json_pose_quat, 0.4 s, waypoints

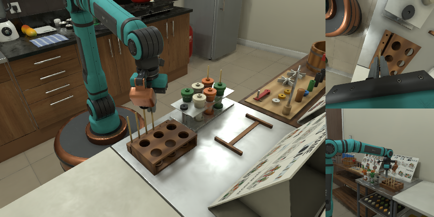R 606 -233 134, -1 0 -100, 94 34 -1, 5. Camera 997 -751 570, -46 69 -56, 85 52 -5
{"arm": {"position": [0.606, -0.233, 0.134], "rotation": [0.002, -0.574, -0.819, 0.001], "gripper": 0.005}}

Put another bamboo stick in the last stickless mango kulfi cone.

{"arm": {"position": [0.607, -0.233, 0.146], "gripper": 0.000}}
